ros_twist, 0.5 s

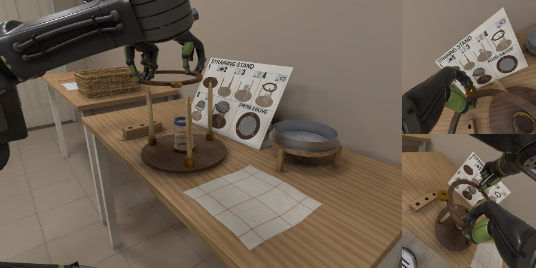R 404 -51 259, 0 1 -100, 97 23 0, 9, tips 15 34 124, 23 59 125, 6 59 124, -10 42 56, -22 42 51. L 610 -7 258, 0 0 -100, -97 -22 0, 33, tips 15 -22 124, 24 -71 126, 6 -71 125, -10 -43 56, -22 -42 51. Base. Camera 100 -777 395, 53 76 -38, 82 -58 -1

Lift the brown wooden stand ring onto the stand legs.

right_twist: {linear: {x: 0.021, y: -0.073, z: 0.001}, angular: {x: 0.00, y: 0.00, z: -0.17}}
right_gripper: {position: 0.000}
right_thumb: {thumb_x: 0.000, thumb_y: 0.000, thumb_z: 0.000}
right_index: {index_x: 0.000, index_y: 0.000, index_z: 0.000}
right_middle: {middle_x: 0.000, middle_y: 0.000, middle_z: 0.000}
right_ring: {ring_x: 0.000, ring_y: 0.000, ring_z: 0.000}
right_little: {little_x: 0.000, little_y: 0.000, little_z: 0.000}
left_twist: {linear: {x: 0.029, y: -0.109, z: -0.004}, angular: {x: 0.01, y: 0.01, z: -0.17}}
left_gripper: {position: 0.019}
left_thumb: {thumb_x: 0.000, thumb_y: 0.000, thumb_z: 0.000}
left_index: {index_x: 0.000, index_y: 0.000, index_z: 0.000}
left_middle: {middle_x: 0.000, middle_y: 0.000, middle_z: 0.000}
left_ring: {ring_x: 0.000, ring_y: 0.000, ring_z: 0.000}
left_little: {little_x: 0.000, little_y: 0.000, little_z: 0.000}
cmd_vel: {linear: {x: 0.000, y: 0.000}, angular: {z: 0.000}}
